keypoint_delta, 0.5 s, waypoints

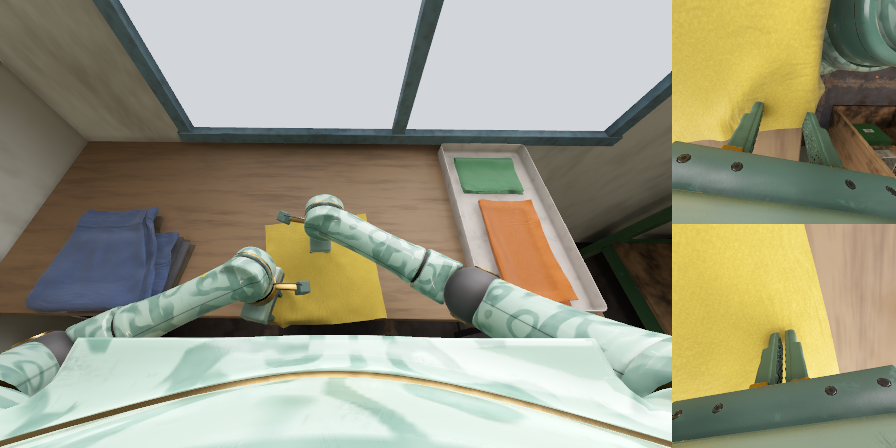R -53 612 315, -15 94 30, -3 -31 95, 5. L -150 615 129, -1 100 -4, -21 -4 -98, 46. Base. Head 0 60. Camera 1409, 0 87 50, 100 0 0

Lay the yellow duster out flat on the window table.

R526501569506501498513498507 L506504571492502506512498509 B500500500
